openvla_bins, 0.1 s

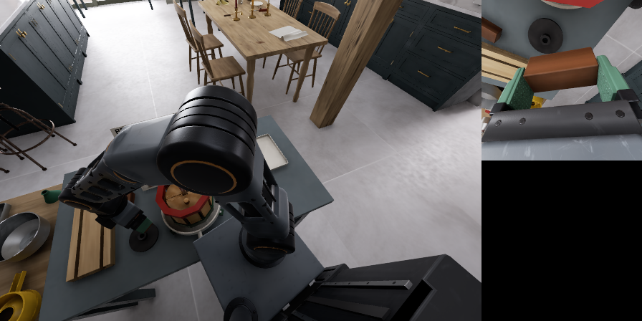R -316 168 524, 0 58 82, 87 41 -28, 85. Base. Camera 1522, 0 -57 -82

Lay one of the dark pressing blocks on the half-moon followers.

140 114 126 129 136 139 205 128 128 128
